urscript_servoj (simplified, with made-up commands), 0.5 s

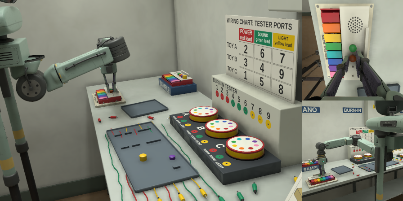R joints -1 105 -92 97 -76 86 7, 561 405 63, 0 0 -100, 100 0 0, 18. Torso joints 618. Base. Camera 420 -1267 522, 20 93 -31, 97 -24 -9
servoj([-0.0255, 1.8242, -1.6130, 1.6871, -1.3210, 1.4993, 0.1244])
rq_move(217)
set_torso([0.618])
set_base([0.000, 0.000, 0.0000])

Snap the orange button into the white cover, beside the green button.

servoj([-0.0246, 1.8243, -1.6135, 1.6892, -1.3215, 1.4980, 0.1258])
rq_move(186)
